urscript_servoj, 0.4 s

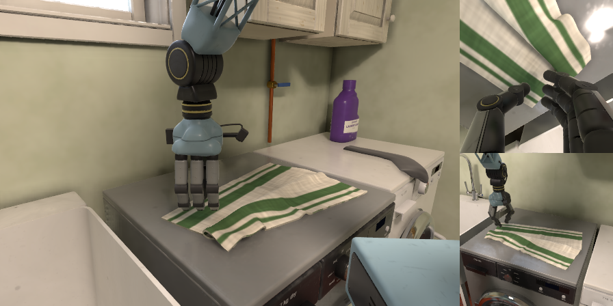R joints -52 26 0 115 -2 39 -129, 428 458 63, 3 -1 -100, -100 -5 -3, 23, tips 0 -24 176, 30 22 178, 0 22 178, -30 22 178. Torso joints 449. Camera -134 364 326, 96 5 -28, 5 -100 0
servoj([-0.9080, 0.4547, -0.0013, 1.9994, -0.0429, 0.6760, -2.2479])
rq_move(217)
set_thumb([0.000, -0.024, 0.176])
set_index([0.030, 0.022, 0.178])
set_middle([0.000, 0.022, 0.178])
set_ring([-0.030, 0.022, 0.178])
set_torso([0.449])

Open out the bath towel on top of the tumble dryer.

servoj([-0.9158, 0.5356, -0.0127, 1.9329, -0.0637, 0.6449, -2.2074])
set_thumb([0.000, -0.025, 0.176])
set_index([0.030, 0.021, 0.178])
set_ring([-0.030, 0.021, 0.178])
